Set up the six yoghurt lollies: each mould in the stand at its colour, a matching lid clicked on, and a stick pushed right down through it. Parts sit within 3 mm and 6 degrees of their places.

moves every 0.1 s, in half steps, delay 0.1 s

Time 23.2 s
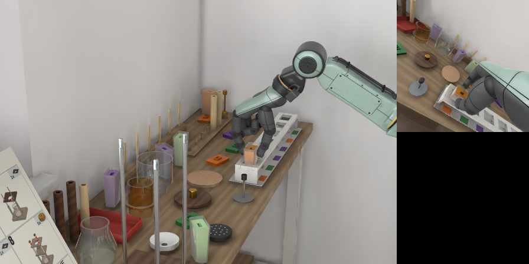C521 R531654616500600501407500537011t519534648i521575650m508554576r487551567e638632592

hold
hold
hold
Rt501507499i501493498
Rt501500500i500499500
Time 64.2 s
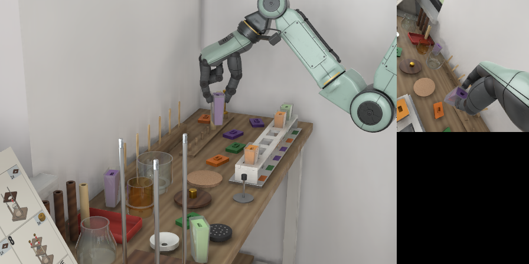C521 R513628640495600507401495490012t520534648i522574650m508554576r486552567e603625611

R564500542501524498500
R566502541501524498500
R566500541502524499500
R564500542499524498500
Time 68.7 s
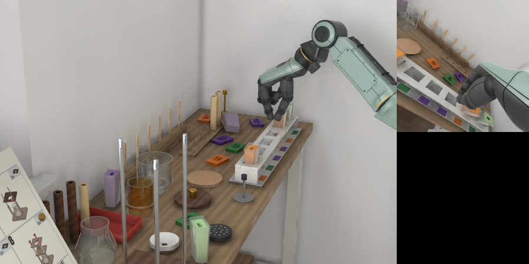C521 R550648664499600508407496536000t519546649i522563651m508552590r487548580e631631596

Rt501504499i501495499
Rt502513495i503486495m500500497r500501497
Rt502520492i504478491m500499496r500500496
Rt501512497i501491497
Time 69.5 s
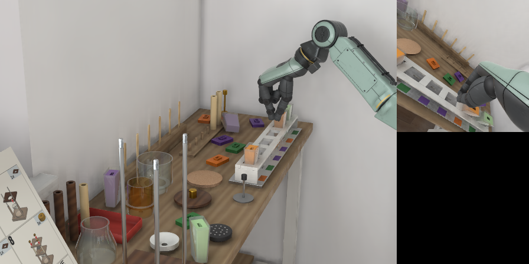C521 R550648664499600508407496536000t519546650i523560650m508552584r487549574e631631596

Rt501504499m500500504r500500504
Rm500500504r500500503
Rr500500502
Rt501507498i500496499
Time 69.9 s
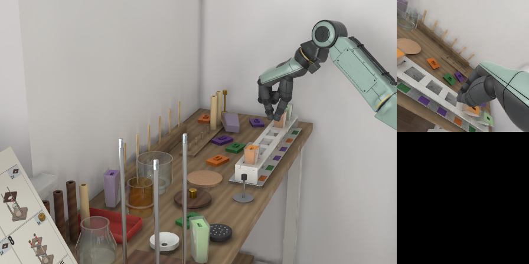C521 R550648664499600508407496536000t519547649i523562650m508552589r487549578e631631596

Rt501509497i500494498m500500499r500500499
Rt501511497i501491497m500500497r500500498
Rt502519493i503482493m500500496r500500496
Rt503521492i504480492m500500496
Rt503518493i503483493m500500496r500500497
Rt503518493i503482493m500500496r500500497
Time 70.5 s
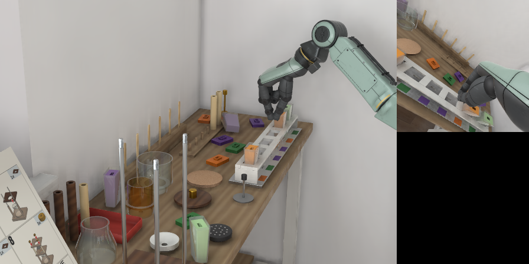C521 R550648664499600508407496536000t518550649i522562650m508552584r487549575e631631596

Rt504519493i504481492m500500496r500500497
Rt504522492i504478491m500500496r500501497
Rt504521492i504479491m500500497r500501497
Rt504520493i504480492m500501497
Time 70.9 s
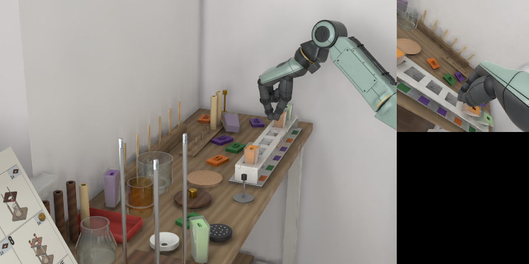C521 R550648664499600508407496536000t518550649i523562650m508553579r487550571e631631596

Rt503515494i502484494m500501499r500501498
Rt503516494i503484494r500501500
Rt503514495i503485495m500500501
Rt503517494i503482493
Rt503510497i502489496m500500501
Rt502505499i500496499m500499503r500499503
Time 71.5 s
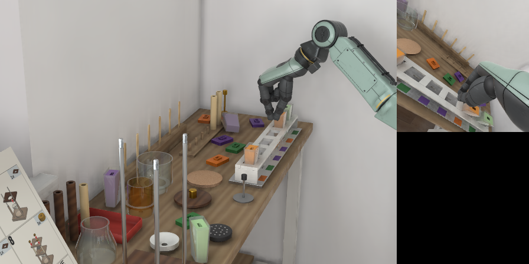C521 R550648664499600508407496536000t517549649i522562650m508553578r487551570e631631596

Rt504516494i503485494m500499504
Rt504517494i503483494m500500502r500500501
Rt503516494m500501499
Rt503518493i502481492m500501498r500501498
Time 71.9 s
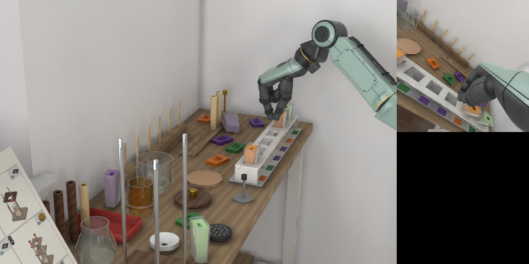C521 R550648664499600508407496536000t518550649i524562650m508553582r487550572e631631596

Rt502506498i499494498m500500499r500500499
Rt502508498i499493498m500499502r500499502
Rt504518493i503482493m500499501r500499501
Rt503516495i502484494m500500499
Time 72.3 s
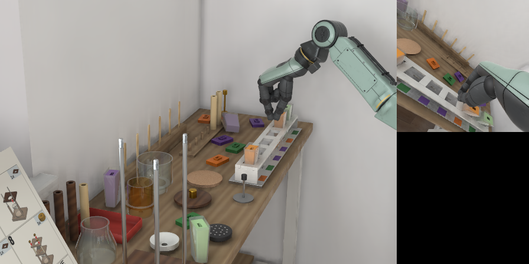C521 R550648664499600508407496536000t517549649i523562650m508553581r487550572e631631596

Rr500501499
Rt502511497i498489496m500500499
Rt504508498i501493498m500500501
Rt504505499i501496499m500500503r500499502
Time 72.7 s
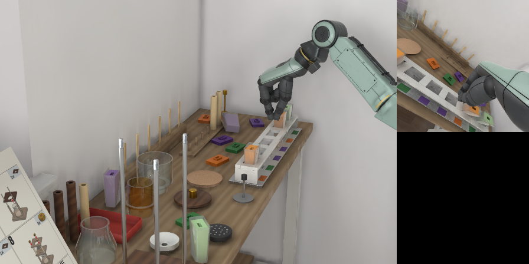C521 R550648664499600508407496536000t517549649i523562650m508553580r487551571e631631596

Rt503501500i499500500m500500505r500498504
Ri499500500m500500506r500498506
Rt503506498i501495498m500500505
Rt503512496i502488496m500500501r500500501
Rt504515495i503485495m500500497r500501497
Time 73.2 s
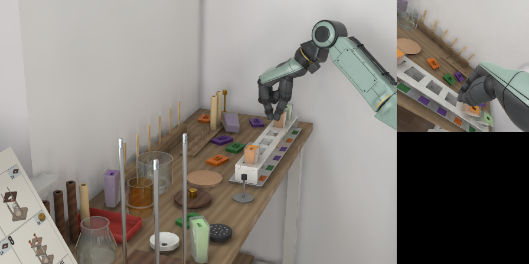C521 R550648664499600508407496536000t517549649i522563650m508553587r487548577e631631596

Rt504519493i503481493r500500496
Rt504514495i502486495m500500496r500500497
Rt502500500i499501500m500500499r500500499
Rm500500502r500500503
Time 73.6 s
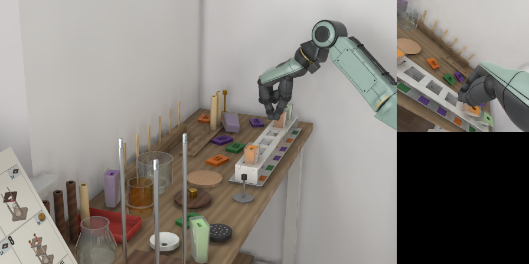C521 R550648664499600508407496536000t517549649i523561650m508553583r487549573e631631596

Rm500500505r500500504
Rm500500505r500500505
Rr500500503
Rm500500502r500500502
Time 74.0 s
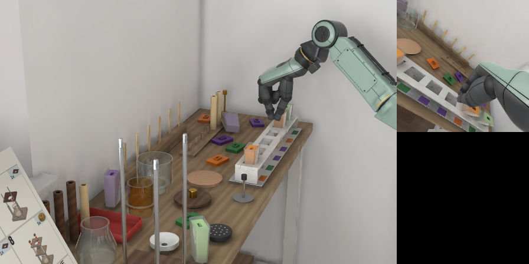C521 R550648664499600508407496536000t517547649i523561650m508553587r487549577e631631596

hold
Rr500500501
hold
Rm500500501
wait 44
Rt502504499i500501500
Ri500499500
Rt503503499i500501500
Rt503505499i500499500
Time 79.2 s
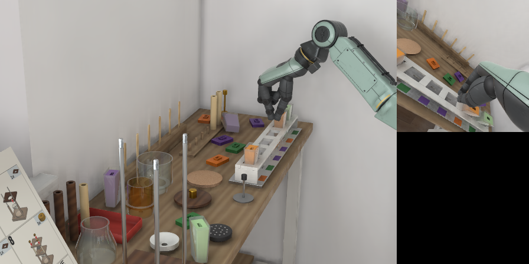C521 R550648664499600508407496536000t517547649i522562650m508553590r487549580e631631596

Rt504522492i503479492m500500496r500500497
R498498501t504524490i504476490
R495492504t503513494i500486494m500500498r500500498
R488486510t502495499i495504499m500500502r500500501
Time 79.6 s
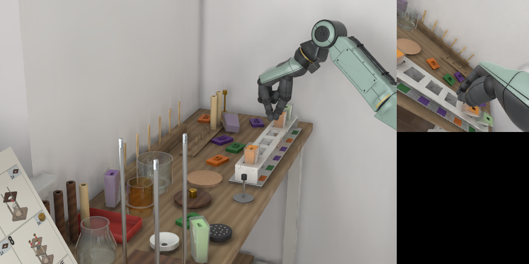C521 R549648664499600508407496536000t517551648i527560650m508553586r487549577e631631597

R482480516t503485501i496516500m500500503r500500503
R479478521t503486501i497519501
R481482522t501489501i498513501
R487490518500502500500
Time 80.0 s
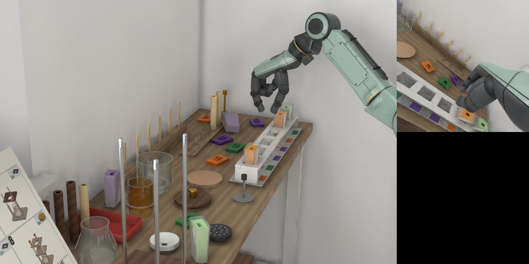C521 R545644668499600508407496536008t519537649i521576650m508553589r487549580e626631602

R493496512499508502500
R495496510499512504500
R495498512500518506500
R494498514500524506500
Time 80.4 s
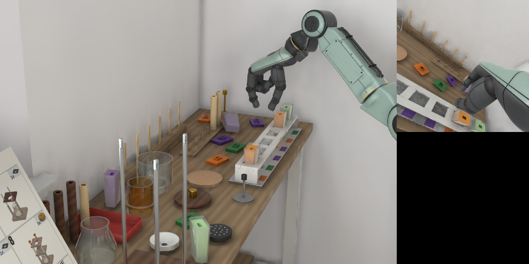C521 R543642671498600507410495543011t519535649i521578650m508553589r487549580e624630604

R491500519500526506500
R489502526500526508500
R486502531498528509500
R485502534498530509500
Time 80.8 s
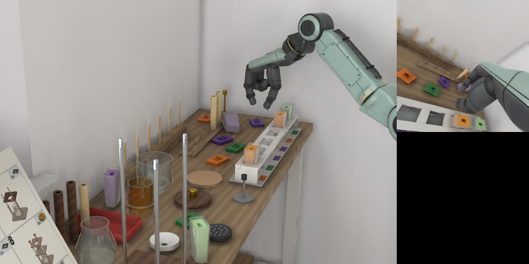C521 R541643676494600507421491560011t519535649i521578650m508553589r487549580e624631604

R485502534500530508500
R485502534498532509500
R483500536499532511500
R483502536500532508500
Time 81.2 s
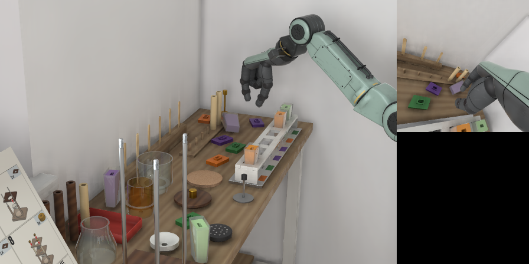C521 R537643684488599507439487578011t519535649i521578650m508553589r487549580e621630606

R485504534500532508500
R485502534498532509500
R485502534498530509500
R485502534500530508500
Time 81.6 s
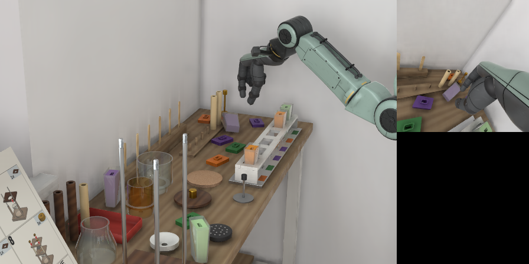C521 R533644692483598509463485592011t519535649i521578650m508553589r487549580e616629609

R484504532500530508500
R487504527500528508500
R491504519500526508500
R493506512500522506500
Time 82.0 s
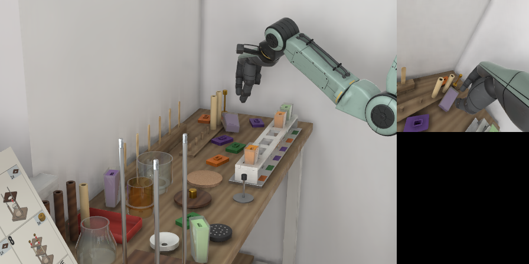C521 R529645699479597513485484598011t519535649i521578650m508553589r487549580e611627612

R496506509499516504500
R496506509499510502500
R493512512
R490520515500502500500
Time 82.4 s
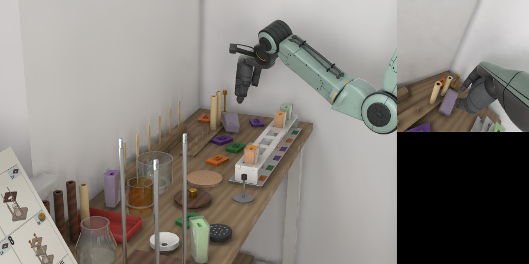C521 R528647701478597514494484599011t519535649i521578650m508553589r487549580e609627613

R489528513
R491536511
R492542509
R494542508
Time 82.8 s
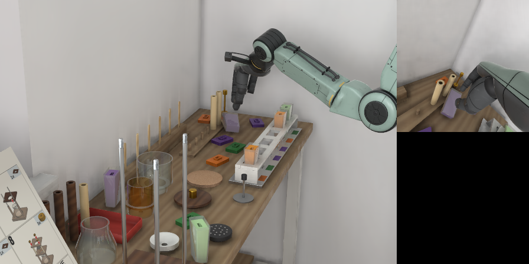C521 R526654704479597514494485599011t519535649i521578650m508553589r487549580e609626614

R495532506
R497522503
hold
hold
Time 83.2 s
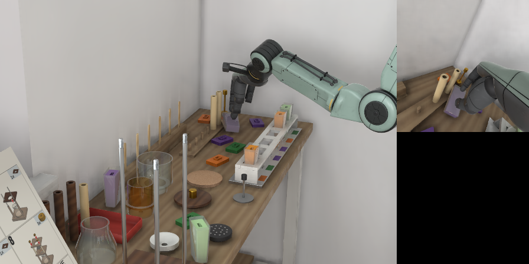C521 R525660705479597514494485599011t519535649i521578650m508553589r487549580e609626614

hold
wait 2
R500504500
R500506500
R500506500
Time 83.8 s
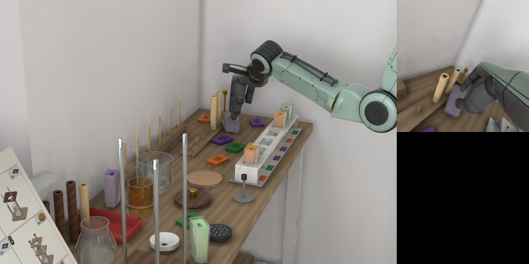C521 R525660705478597514494484599011t519535649i521578650m508553589r487549580e609626614

R502504499
R502504499
R501504502
R500506500
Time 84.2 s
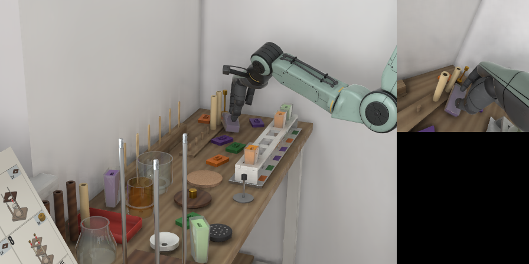C521 R525661705479597514494484599011t519535649i521578650m508553589r487549580e609626613

R500506500
R500506500
R500500500
hold
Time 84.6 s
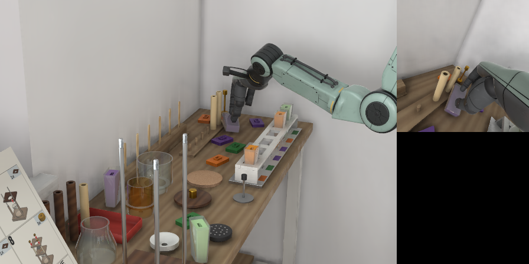C521 R525662705478597514495484599011t519535649i521577650m508553589r487549580e609626613

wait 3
R500500500
hold
R500502500i499501499
hold
R500504500
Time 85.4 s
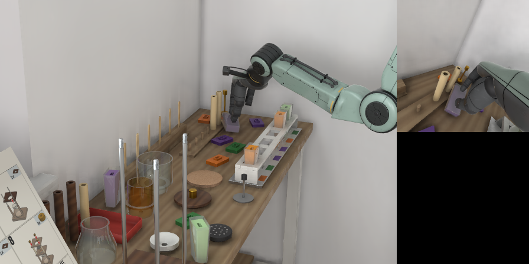C521 R525662705478597514494484599011t519535649i521577650m508553589r487549580e609626613

hold
Rt500503500i500499500r500500499
R501504498t501506499i501496499m500500497r500500497
R505504494500502500500m500500496r500500496
R506504492500504500500i500496500
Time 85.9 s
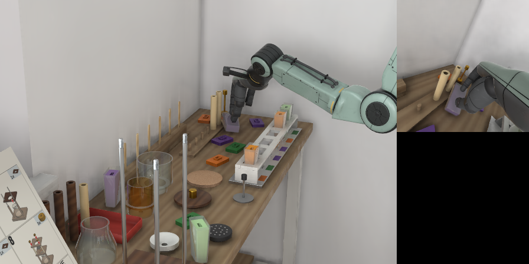C521 R525662704478597514495484599007t520538648i521576649m508553588r487549578e609626613

R506502492500504500500t499495501i499503501m499500502r500500503
R506500492500504500500t499492501
R506502492500504500500t499494501i499504501r500500503
R505502490t500498500m500500502
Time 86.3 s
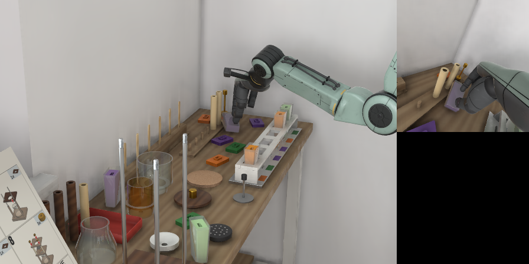C521 R527662702479597515498484599012t520534649i521577650m508553588r487549580e611627611

R505502490500504500500
R506502492
R506502492500504500500
R506502492
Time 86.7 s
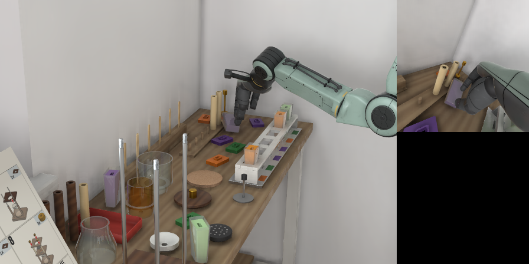C521 R528663701479597516500484599012t520534648i520579650m508552590r487549580e612628610

R505502494499504498500i500499500
R501502498499504498500
R501504498500504500500
R501504496500504500500
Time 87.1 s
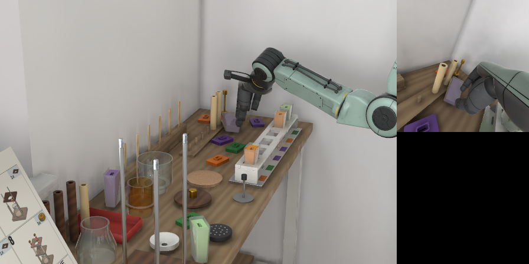C521 R529663700480597516504484599012t520534648i520578650m508552590r487549580e612628609

R501504496498504501500
R501502498498506501500
R501502498
R501502498500504500500i500498499
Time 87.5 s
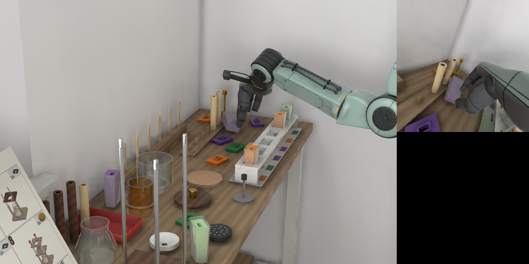C521 R529663699480597517507485599012t520534648i520578650m508552590r487549580e612628609

R503502497498506501500
R503502497
R501502498500504500500
R501502496500506500500
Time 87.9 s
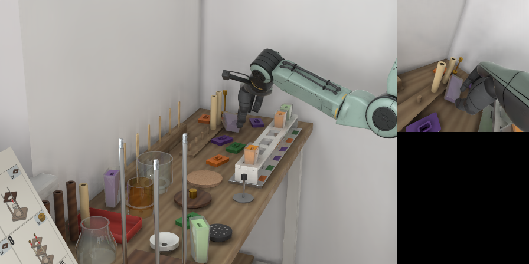C521 R530664698480597517510485598011t520534648i521577649m508553590r487549580e612628609

R501502496
R501502498498504499500i500501500
R501502498498506499500i500501501
R501502498500504500500
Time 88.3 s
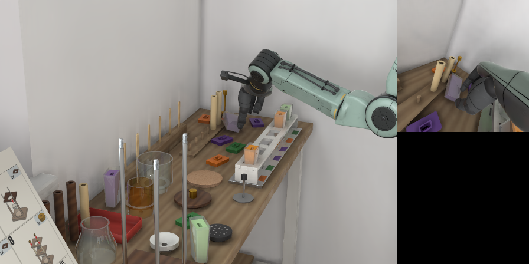C521 R530664698481597517514486598012t520534648i521577649m508553590r487549580e611628609

R503502495500504500500
R503502495500504500500
R501502498500504500500
R501504498498506501500
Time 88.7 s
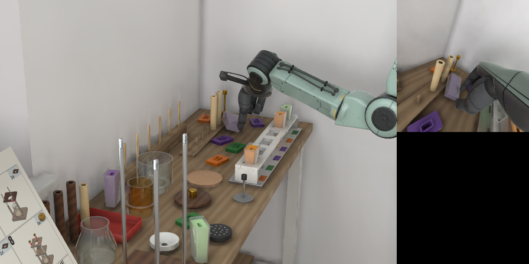C521 R531664697482597518518486597012t520534648i521578651m508553590r487549580e611628609

R501504498498506501500
R503502497
R503502495499504498500
R501502496500506500500
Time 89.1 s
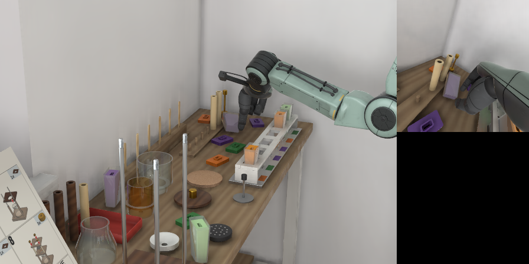C521 R532665696482597517521486597012t520534648i521578651m508553590r487549580e610628609

R501502498498504501500
R503504497498504501500
R501502498500504500500
R501502496500504500500
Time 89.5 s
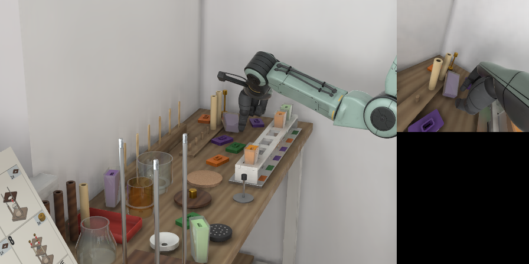C521 R532666695483597518525487596012t520534648i521578651m508553590r487549580e610628609

R501502496500506500500
R503504497
R503504497500504500500
R503504497498506501500
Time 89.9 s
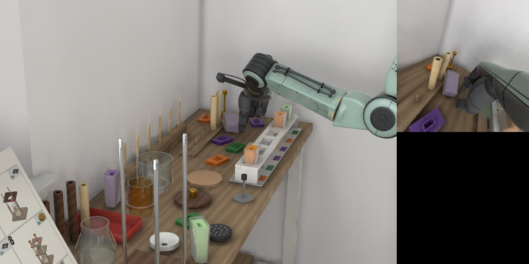C521 R532666694483597518528487595012t520534648i521578651m508553590r487549580e610627608

R501502498
R501502498499504498500
hold
R499500498500500500500
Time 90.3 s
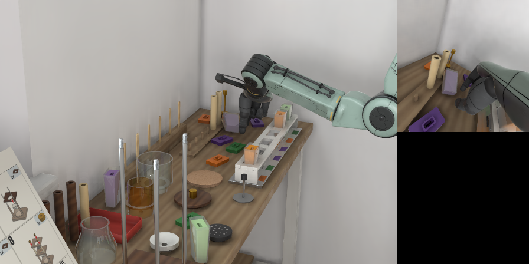C521 R533667694484597518532487594012t520534648i521578651m508553590r487549580e609627608

hold
R500500500
R500494500t500497500i499503499
R498484501t500493500i499506499
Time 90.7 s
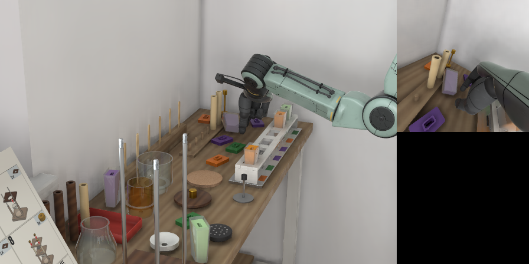C521 R533667694484597518531487594012t520534648i521578651m508553590r487549580e609627608

R498474501t500490500i499510499
R497468503t500489500i499511500
R495470506t500489500i499512500
R494474508t500489500i500511500
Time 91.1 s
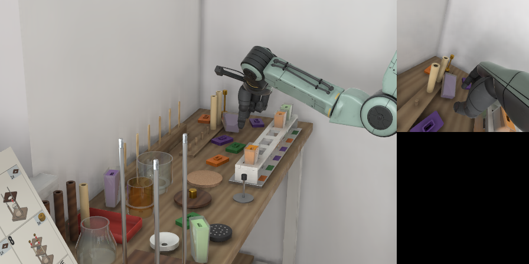C521 R532661694484597518531487594029t519523648i520589650m508553590r487549580e608627609

R494480508501496502500t500489500i500511500
R496488507501492502500t500489500i500511500
R498494509499490504500t500488500i500511500
R496494509500488506500t500489500i500510500
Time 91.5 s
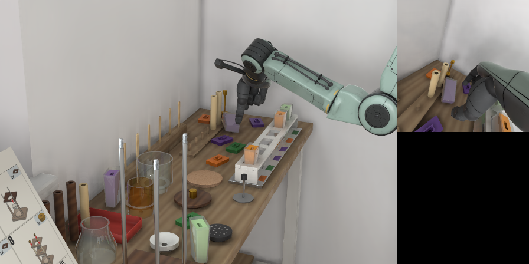C521 R531657696482597518527488595049t519510649i519603650m508553590r487549580e607627610

R495496512500486506500
R495498512500486506500
R494496514502486506500
R492496515502486506500
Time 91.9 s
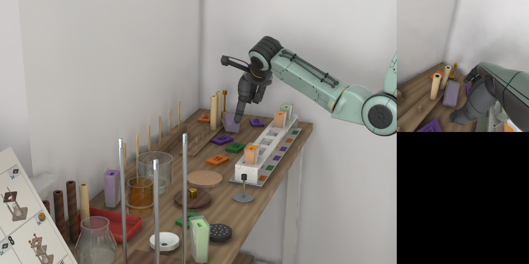C521 R529656698476596515518489598062t519501649i519611650m508553590r487549580e609627610

R494498514500486506500
R496498514500486506500
R496498514500486506500
R495500510500486506500
